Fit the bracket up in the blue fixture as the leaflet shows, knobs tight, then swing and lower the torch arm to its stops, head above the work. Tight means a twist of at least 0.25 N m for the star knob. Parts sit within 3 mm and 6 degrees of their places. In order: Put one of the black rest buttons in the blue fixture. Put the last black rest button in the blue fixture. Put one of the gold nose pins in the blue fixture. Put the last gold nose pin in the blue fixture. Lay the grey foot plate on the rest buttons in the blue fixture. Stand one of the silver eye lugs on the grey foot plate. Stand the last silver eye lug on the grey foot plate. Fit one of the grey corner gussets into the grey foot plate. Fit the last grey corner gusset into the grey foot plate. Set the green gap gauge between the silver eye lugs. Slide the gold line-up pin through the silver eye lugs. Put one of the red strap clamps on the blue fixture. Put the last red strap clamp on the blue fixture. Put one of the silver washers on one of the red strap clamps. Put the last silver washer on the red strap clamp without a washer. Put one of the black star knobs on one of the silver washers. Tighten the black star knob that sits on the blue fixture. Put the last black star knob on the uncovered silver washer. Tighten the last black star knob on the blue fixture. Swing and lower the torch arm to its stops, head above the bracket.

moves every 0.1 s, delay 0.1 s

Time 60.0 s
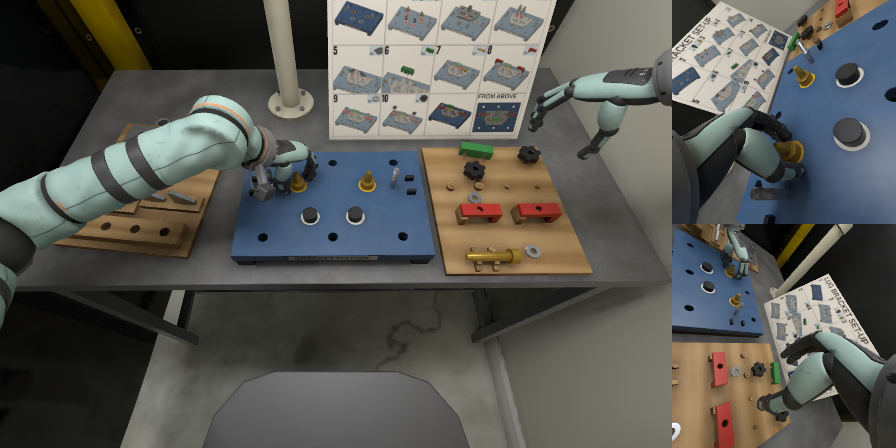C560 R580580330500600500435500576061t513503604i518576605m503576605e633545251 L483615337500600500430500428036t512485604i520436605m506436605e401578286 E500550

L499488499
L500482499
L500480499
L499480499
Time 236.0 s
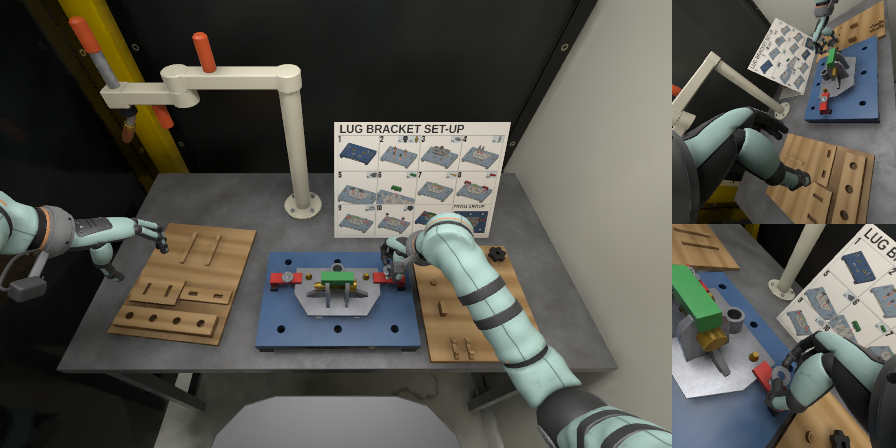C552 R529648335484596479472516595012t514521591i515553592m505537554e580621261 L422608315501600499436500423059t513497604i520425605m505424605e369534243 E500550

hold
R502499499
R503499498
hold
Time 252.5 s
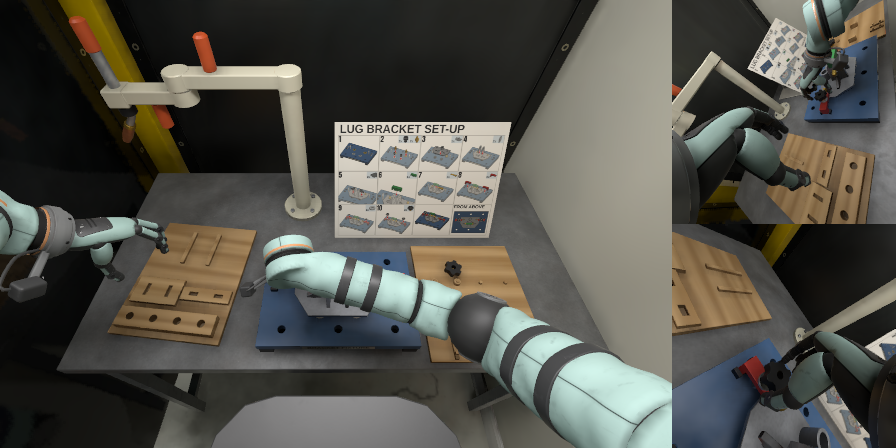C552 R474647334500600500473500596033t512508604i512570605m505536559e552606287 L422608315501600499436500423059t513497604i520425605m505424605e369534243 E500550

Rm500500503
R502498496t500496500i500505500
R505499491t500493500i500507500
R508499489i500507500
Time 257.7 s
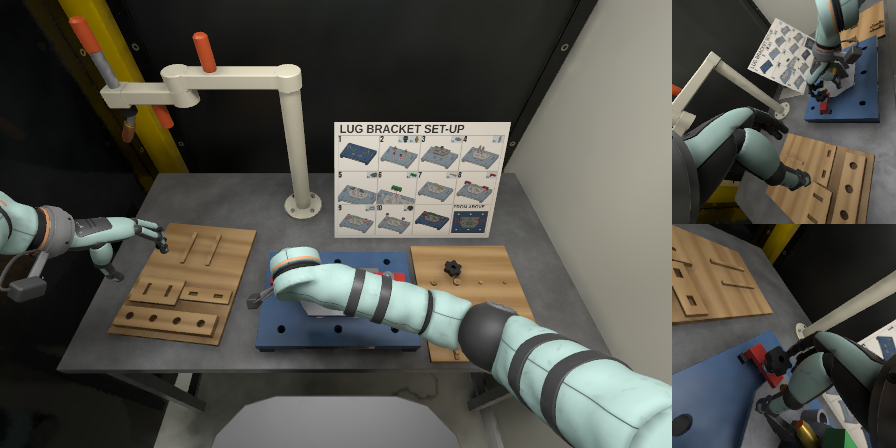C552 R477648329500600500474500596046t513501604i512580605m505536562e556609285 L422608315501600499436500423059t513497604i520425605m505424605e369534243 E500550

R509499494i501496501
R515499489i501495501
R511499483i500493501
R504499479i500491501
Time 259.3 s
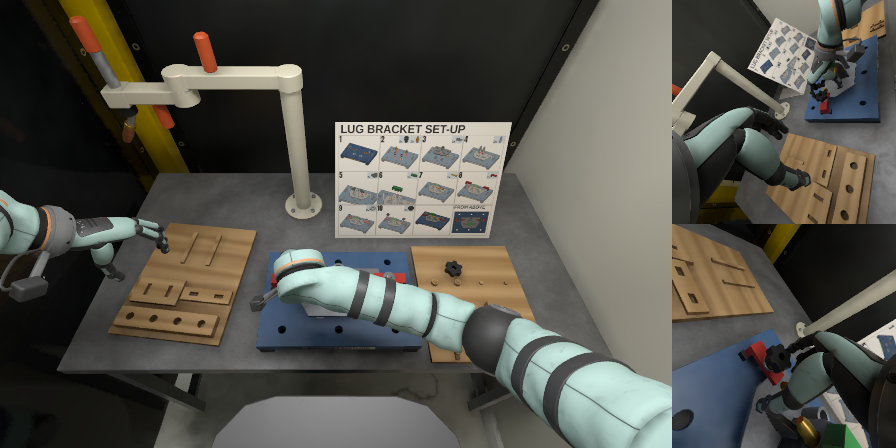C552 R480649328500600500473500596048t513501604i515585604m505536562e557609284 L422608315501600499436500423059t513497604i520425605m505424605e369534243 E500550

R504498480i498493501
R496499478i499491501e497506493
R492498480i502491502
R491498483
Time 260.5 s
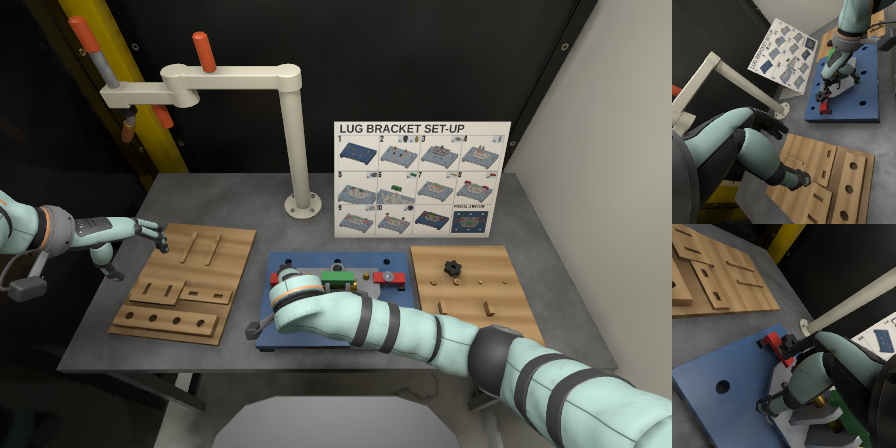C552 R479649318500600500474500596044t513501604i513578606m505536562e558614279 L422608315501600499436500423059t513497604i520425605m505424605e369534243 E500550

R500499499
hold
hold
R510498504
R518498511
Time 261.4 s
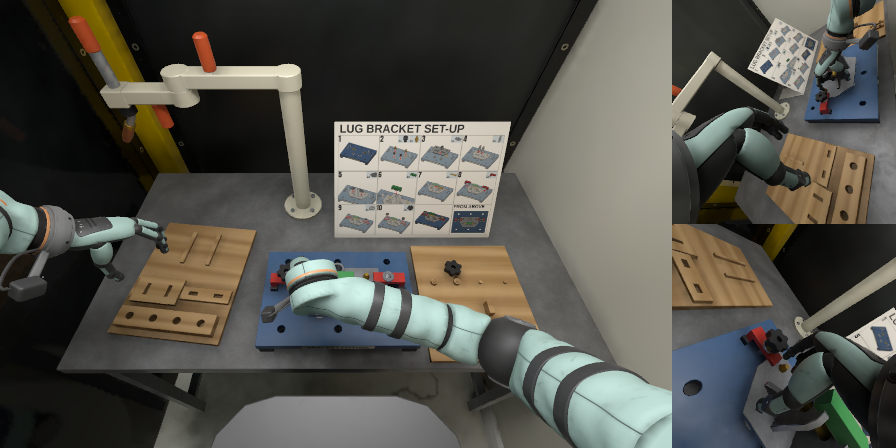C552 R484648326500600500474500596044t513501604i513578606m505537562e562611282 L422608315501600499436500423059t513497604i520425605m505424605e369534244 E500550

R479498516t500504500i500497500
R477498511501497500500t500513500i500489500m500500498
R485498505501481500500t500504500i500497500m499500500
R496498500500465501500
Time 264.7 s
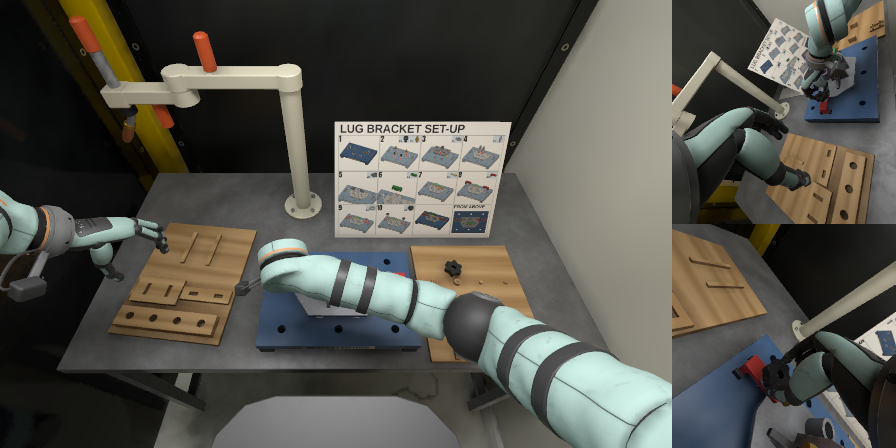C552 R474649333499600499493501600017t509519604i514561605m505537556e548606287 L422608315501600499436500423059t513497604i520425605m505424605e369534243 E500550

R503498499501511499500t511537483m500501498e489497500
hold
Rt514537483
R503498499500502500500
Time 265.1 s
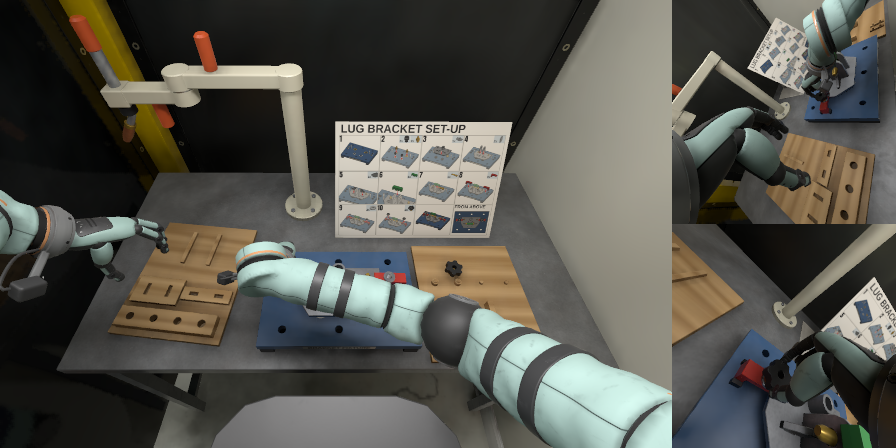C552 R474648333499600500518500598017t507520604i515560605m505537553e543605286 L423608315501600499436500423059t513497604i520425605m505424605e370533243 E500550

R503498499500510500500e490495501
R503498499500519499500t514538482e483490502
R502498499500522499500e479488502
R502498498500523500500e478487502
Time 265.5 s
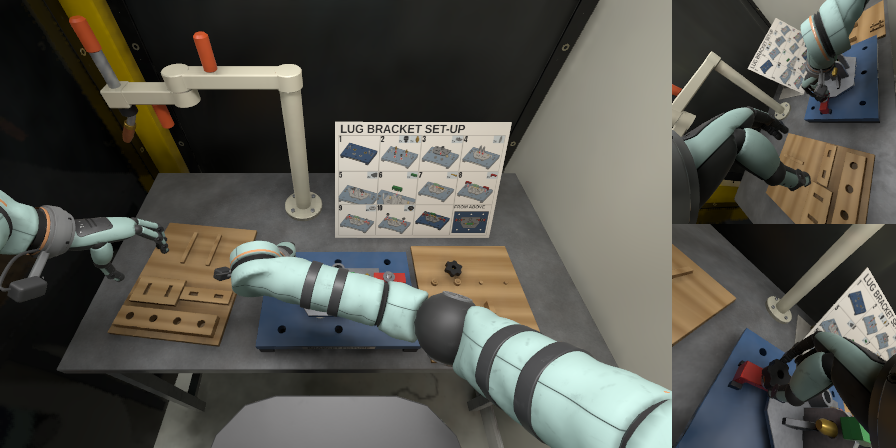C552 R474649333500600500531500595017t508519604i515560605m505538553e539603286 L422608315501600499436500423059t513497604i520425605m505424605e369534243 E500550

R503498498500523500500e478486502
R503498498500522500500t515538482i504463482e478486501
R502498498500514500500
Rt517538482
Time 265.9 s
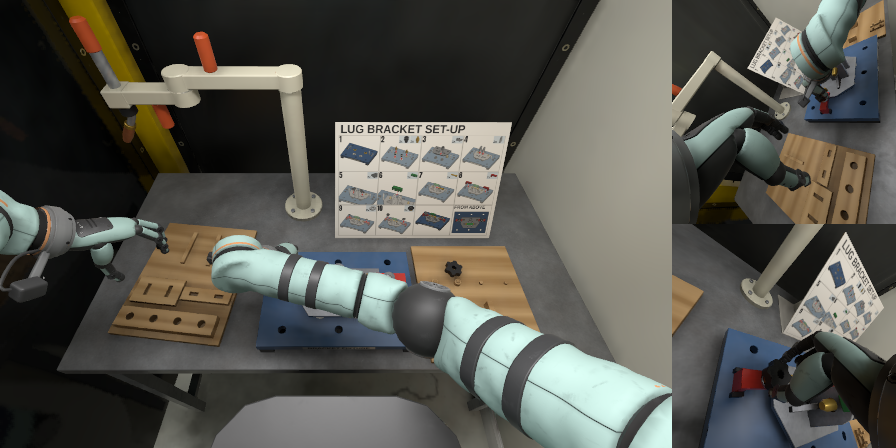C552 R474649333499600500560500580017t507520604i516560605m505538553e531598287 L422608315501600499436500423059t513497604i520425605m505424605e369534243 E500550

R503498498
Rt518538481
Rt514530489i502468486
Rt506511498i500489498
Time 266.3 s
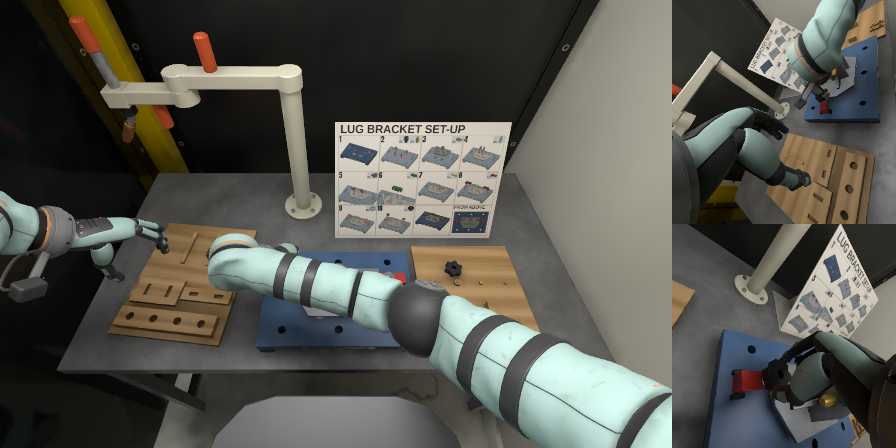C552 R474649333500600500562500578017t507520604i516560605m505538553e530597287 L422608315501600499436500423059t513497604i520425605m505424605e369534243 E500550

Rt499500500i500501500
Rt500499500
Rt500498500i499502500
Rt501498500i500502500
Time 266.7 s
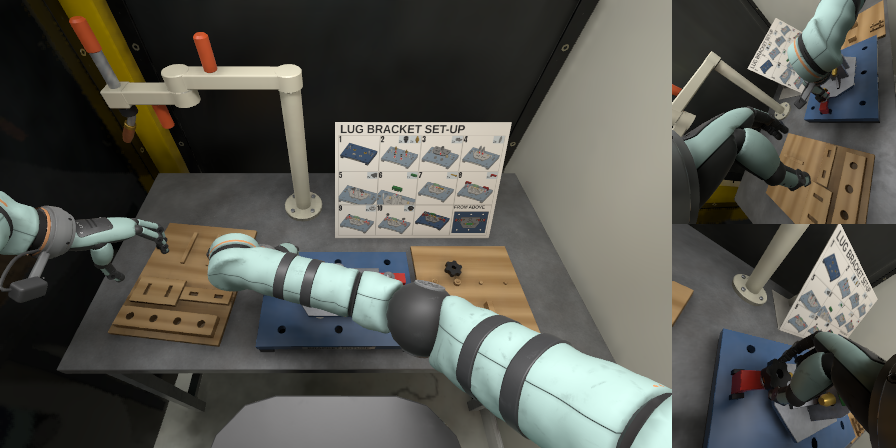C552 R474649333500600500563500578020t506518604i516563606m505538553e530597287 L422608315501600499436500423059t513497604i520425605m505424605e369534243 E500550

R501498499500501500500t502494500i500505500m500500501
Rt504489500i498512500m500499505
Rt505489500m500500505
Rt504493500i497506499m500500505
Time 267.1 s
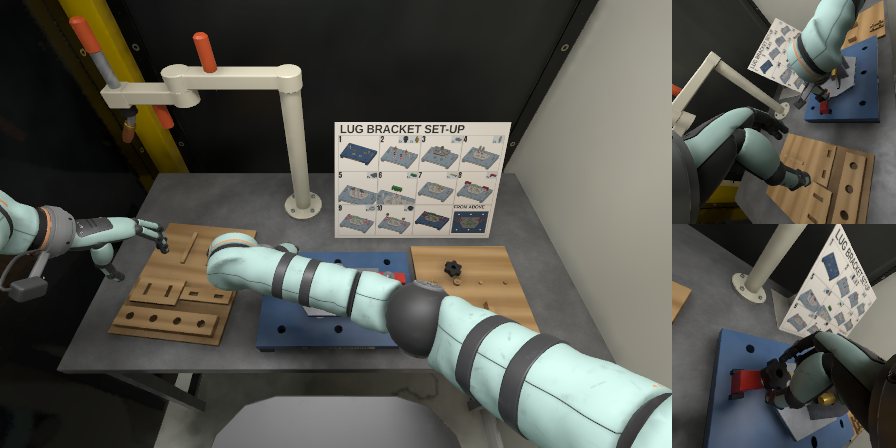C552 R474649333500600500564500577031t509510604i515571606m505537555e529597287 L422608315501600499436500423059t513497604i520425605m505424605e369534243 E500550

Rt503497500i498500499m500500505
hold
Rm500499503
Rm500500502
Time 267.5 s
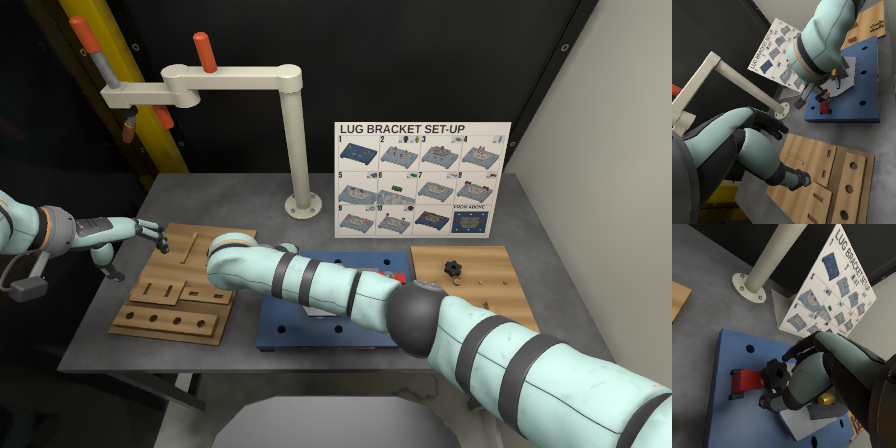C552 R474649333500600500564500577037t512505604i513573605m505537561e529597287 L422608315501600499436500423059t513497604i520425605m505424605e369534243 E500550

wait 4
R501498500
hold
hold
hold
R501497500500480500500t500502500i500499500e522491521
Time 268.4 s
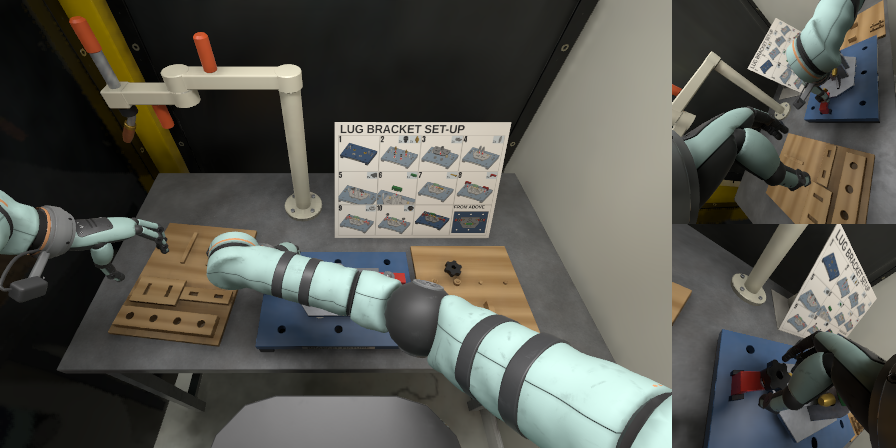C552 R474649334500600500564500577037t512505604i513573605m505537562e529597287 L422608315501600499436500423059t513497604i520425605m505424605e369534243 E500550

R501498499500460500500e542477539
R504500498499453500500e544474536
R504499499499452500500e540478526
R502499498499452500500e537483519
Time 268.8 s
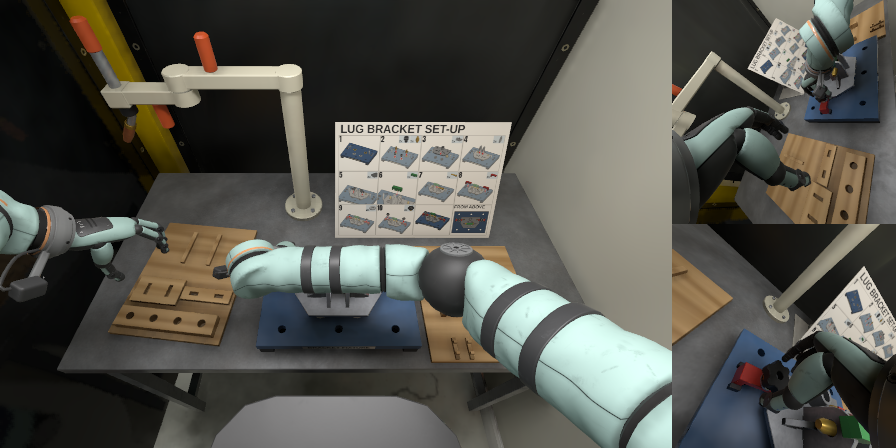C552 R474649334500600501521499598035t512507604i513572605m505537563e543590299 L422608315501600499436500423059t513497604i520425605m505424605e369534243 E500550

R501499498499452500500
R501498499499452500500
R501498499499452500500
R501498498499451501500
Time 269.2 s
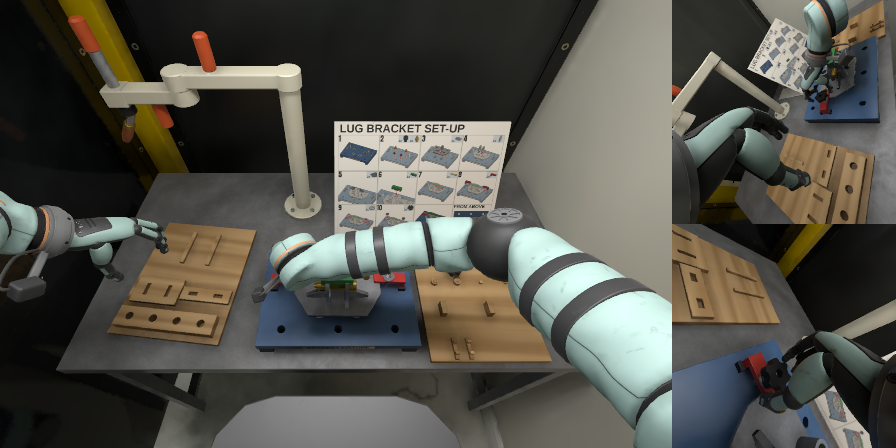C552 R474648334501600501451500587035t512507604i513572605m505537563e557582306 L422608315501600499436500423059t513497604i520425605m505424605e369533243 E500550

R501498498498452501500
R502498499499459501500
R501496502500467501500e488478506
R500496502500470501500e499510497
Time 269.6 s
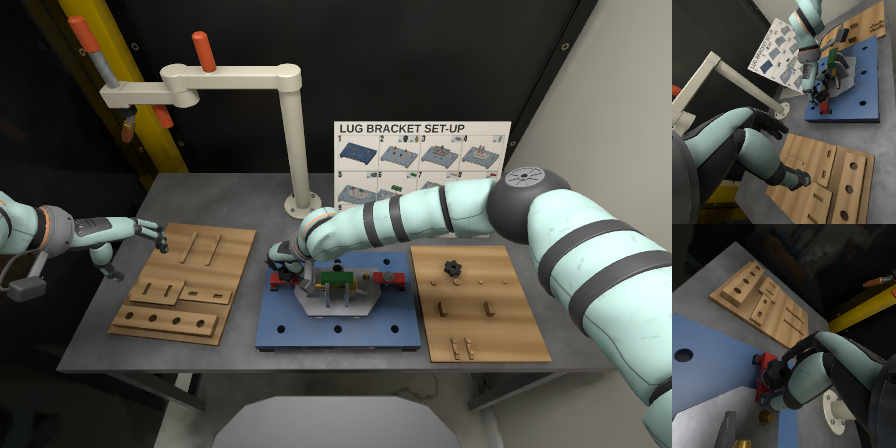C552 R474649333501600500406501535035t512507604i513572605m505537563e558568311 L422608315501600499436500423059t513497604i520425605m505424605e369533243 E500550

R500497500500465500500e501535489
R502498498499458500500
R502498497499469502500
R501499498500487502500
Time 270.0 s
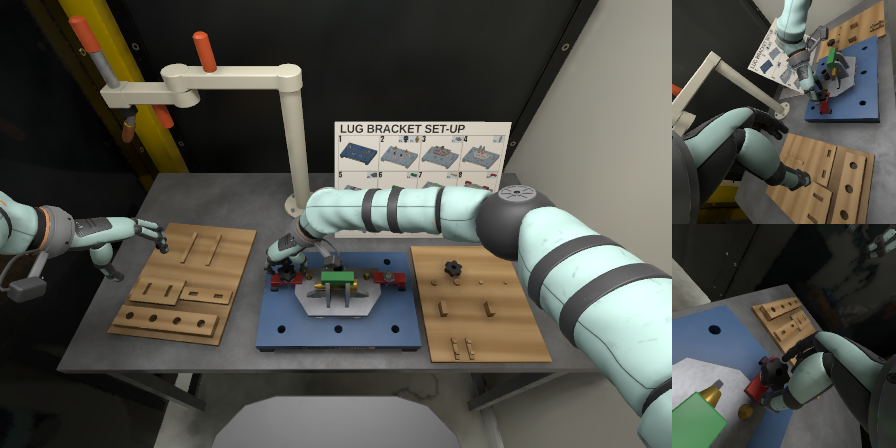C552 R474648334501600500402501482035t512507604i513572605m505537563e556577308 L422608315501600499436500423059t513497604i520425605m505424605e369533243 E500550

R500499499
Rt500502500i500498500
Rt500505500i500494500
hold
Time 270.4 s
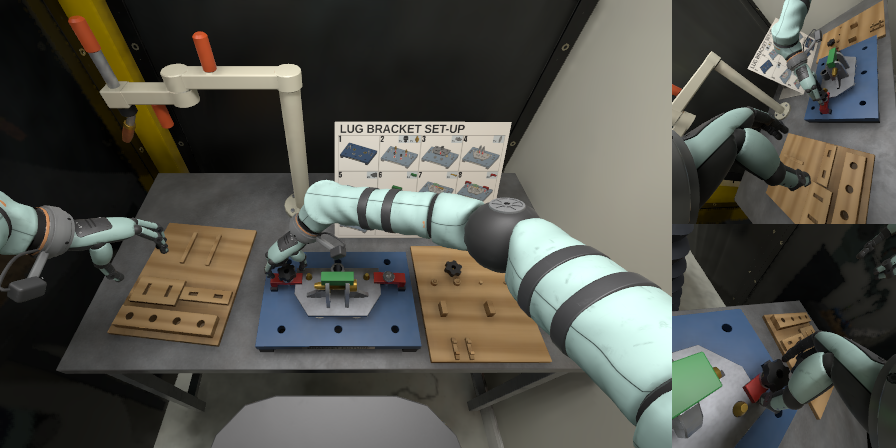C552 R474648333499600500404499471035t512507604i513572605m505537563e554579307 L422608315501600499436500423059t513497604i520425605m505424605e369533243 E500550

Rt500505500i500495500
Rt500504500i500495500
Rt500504500i500495500
Rt500504500i500495500
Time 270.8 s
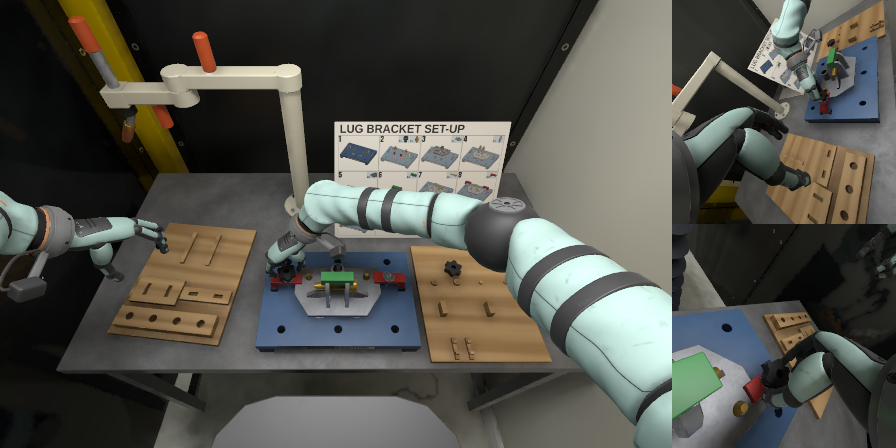C552 R474648333499600500404500471026t512513604i513565605m505537562e554579307 L422608315501600499436500423059t513497604i520425605m505424605e369533243 E500550

Rt500504500i500501500
Rt500504500i500501500
Rt500499500i500499500
Rt501511498i501487498m500500499
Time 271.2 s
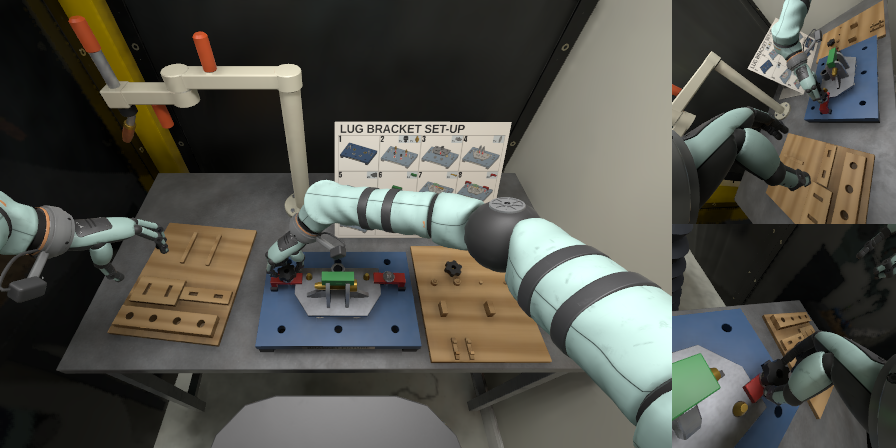C552 R474648333499600500404500471022t513517604i513564605m505537563e554579307 L422608315501600499436500423059t513497604i520425605m505424605e369533243 E500550

Rt502525493i503472492m500500497
R501498499500501500500t504537484i506462483
R502498499500513500500m500500497
R502499500500529499500t505538483i507463482m500500497
R502499501500534500500e508471511
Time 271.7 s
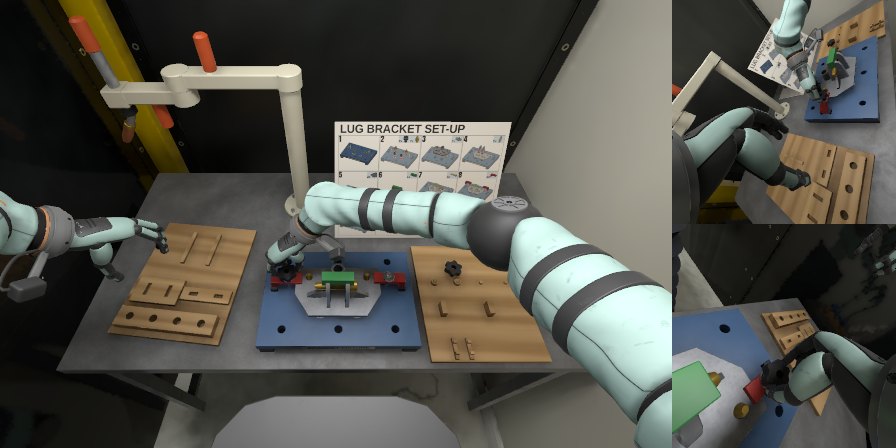C552 R474648333500600500402500479018t510519604i513561605m505537560e556579307 L422608315501600499436500423059t513497604i520425605m505424605e369533243 E500550

R502499501500533500500t510537483m500500497e498464511
R502499501500532500500t514537483e499480506
R502499501500534500500t518537484m500500498
R503498503501532500500t522537484m500500498
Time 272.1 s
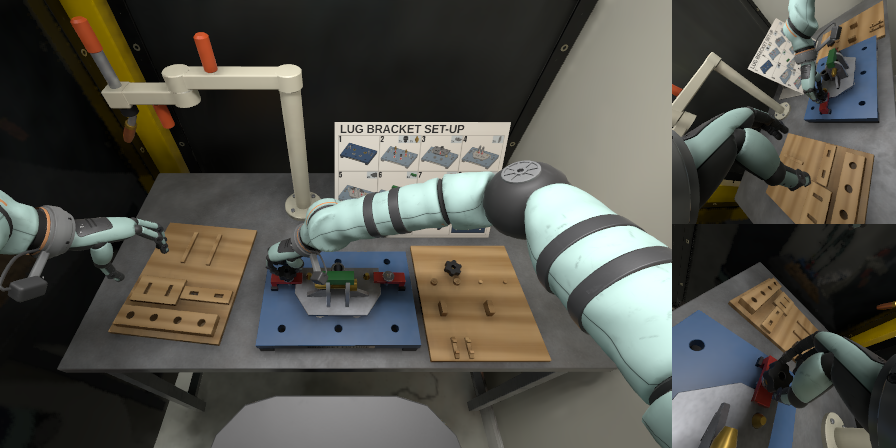C552 R474649333500600500404500527015t499521602i516559605m505537556e558568312 L422608315501600499436500423059t513497604i520425605m505424605e369534244 E500550

R504498504501520500500t525537484m500500498
R505498503501508500500t526537483m500500498
hold
R504498503501503499500t527537482m500501499
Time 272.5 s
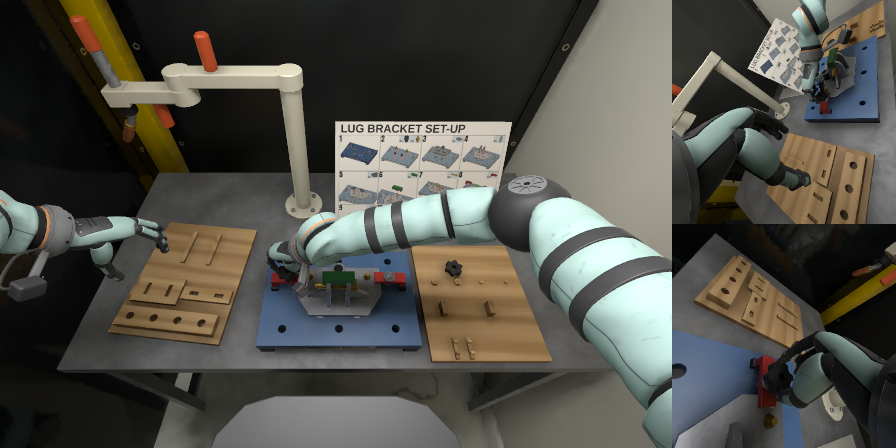C552 R474648333499600499415500553014t498521602i517559605m505537554e561573310 L422608315501600499436500423059t513497604i520425605m505424605e370534244 E500550

Rt528538481
hold
Rt518527492i500473489
Rt504507499i499493498
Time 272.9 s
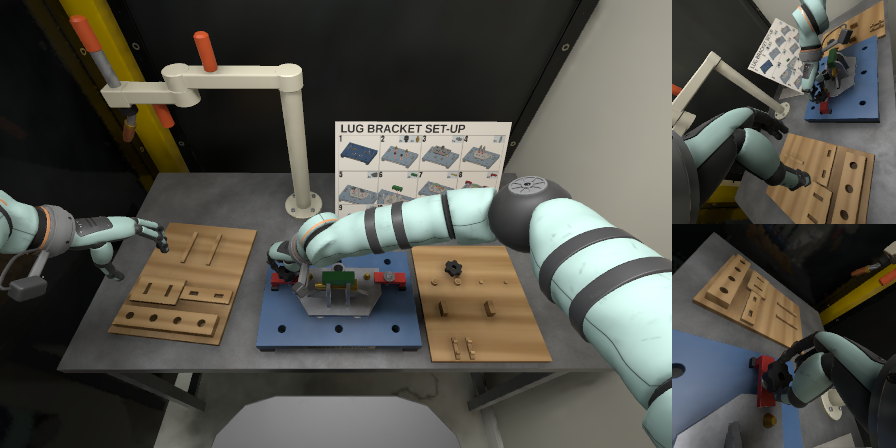C552 R474648333499600500415500553016t500520603i517559605m505538553e561573310 L422608315501600499436500423059t513497604i520425605m505424605e369534243 E500550

Rt498500500i501500500
Rt499499500i501501500
Rt500498500i500501500
Rt500497500i499501500
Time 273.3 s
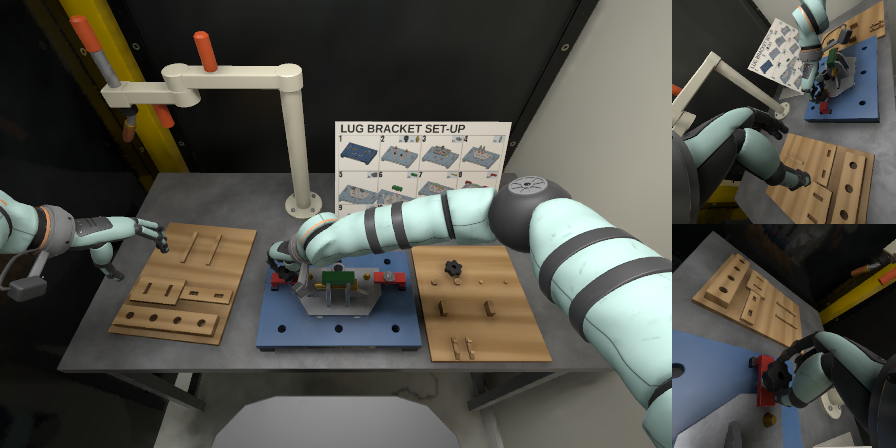C552 R474648333500600500416500554018t498519603i518562605m505538553e561573310 L422608315501600499436500423059t513497604i520425605m505424605e369534244 E500550

Rt503492500i498505500m500499502
Rt508487501i498513500m500500505
Rt510489501i497516499m500500505
Rt510493501i496509499m500500505
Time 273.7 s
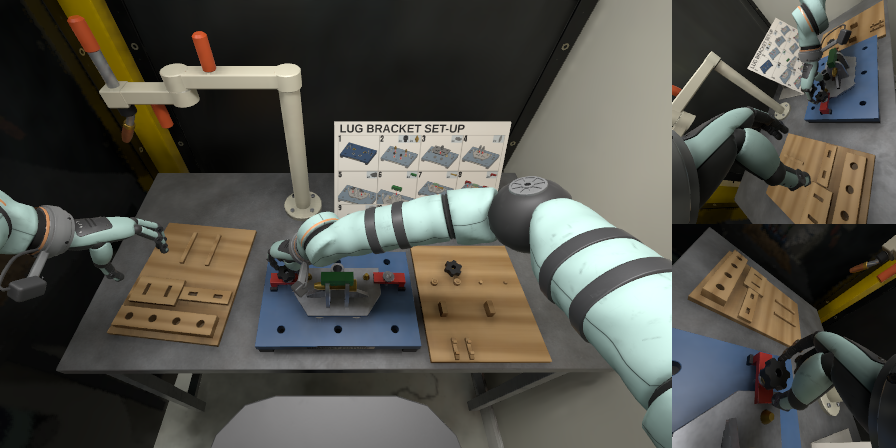C552 R474648333500600500416500555028t501513603i517568606m505537555e560573309 L422608315501600499436500423059t513497604i520425605m505424605e369533243 E500550

Rt507497501i497500500m500500504
Rt504499501i498495500m500499504
Rt502500501
hold
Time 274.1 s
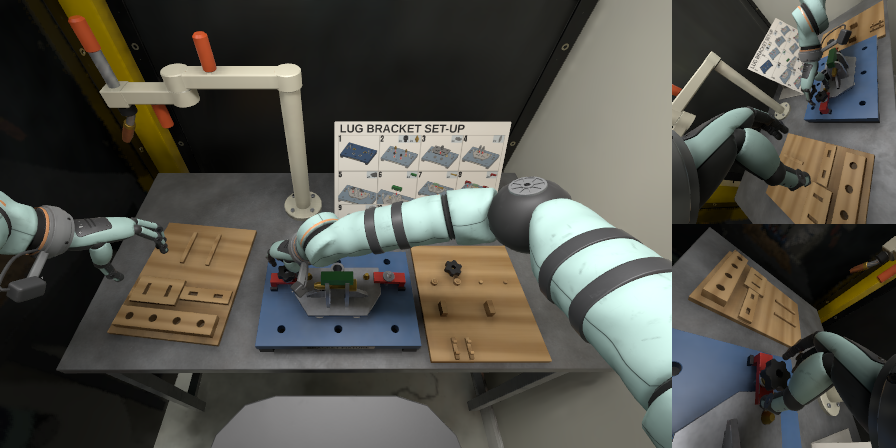C552 R474648333500600500416500555038t511505604i513575605m505537561e560573310 L422608315501600499436500423059t513497604i520425605m505424605e369533243 E500550

Rt501501500
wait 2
R501499498500485500500i500499500
R502499498499469500500t500501500
R502498501500468500500e490484504
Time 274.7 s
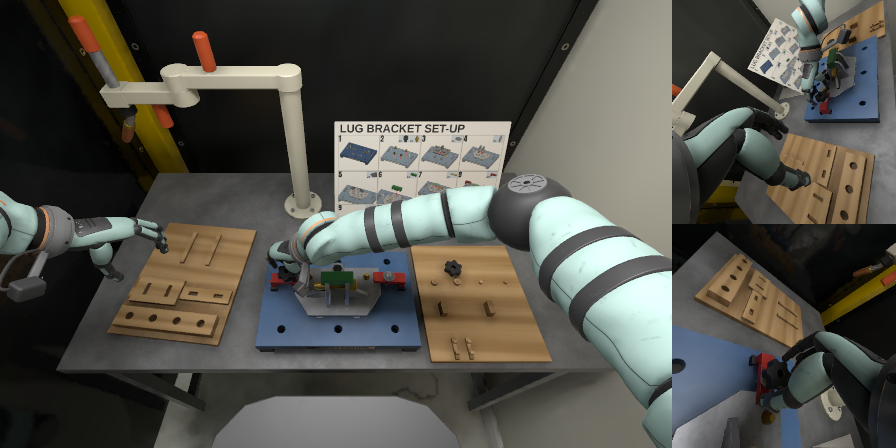C552 R474648333500600500411500546036t513506605i513573605m505536562e560571310 L422608315501600499436500423059t513497604i520425605m505424605e369533243 E500550

R500497503501471500500
R500497500500476501500
R501497498500487501500
hold
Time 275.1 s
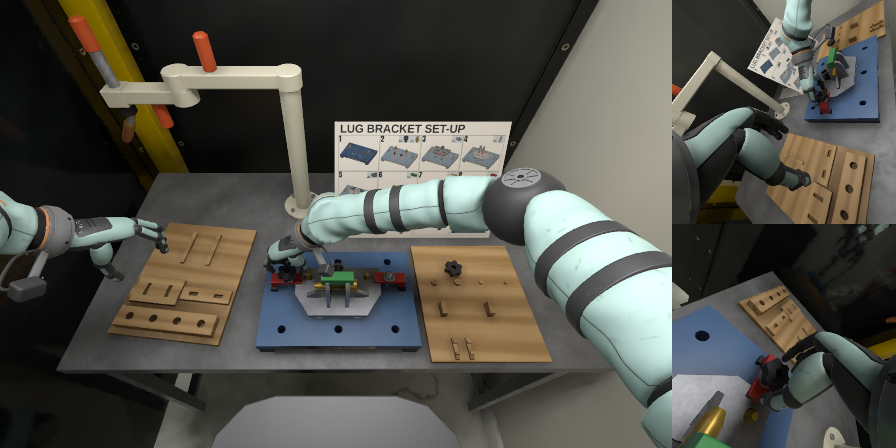C552 R474648334500600500400500504035t513507605i513572605m505536562e558571310 L422608315501600499436500423059t513497604i520425605m505424605e369533243 E500550

R501499498500499500500
Rt500504500i500494500
hold
Rt500504500i500494500
